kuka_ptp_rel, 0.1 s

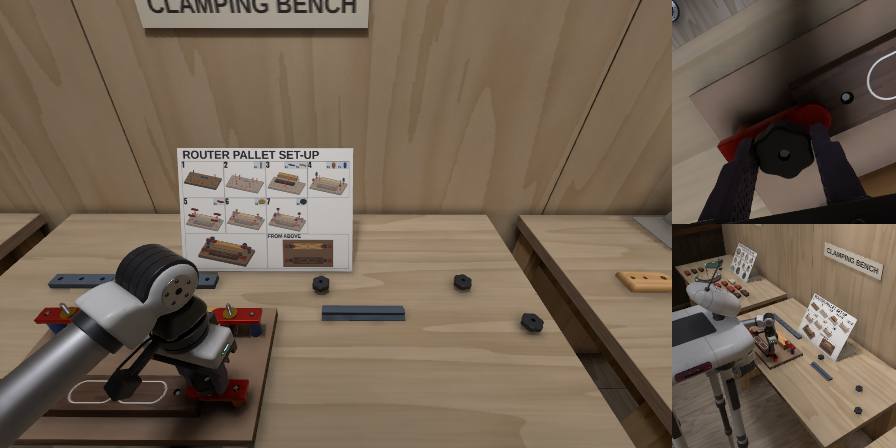R joints -103 88 78 135 83 99 162, 513 199 89, 0 0 -100, 25 97 0, 40. Torso joints 553. Base. Head 0 37. Camera 256 0 579, 80 0 -60, 0 -100 0

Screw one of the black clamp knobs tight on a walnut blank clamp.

PTP_REL {A1 -0.10, A2 0.03, A3 0.00, A4 0.06, A5 -0.04, A6 0.10, A7 0.54}
GRIP(54.9)
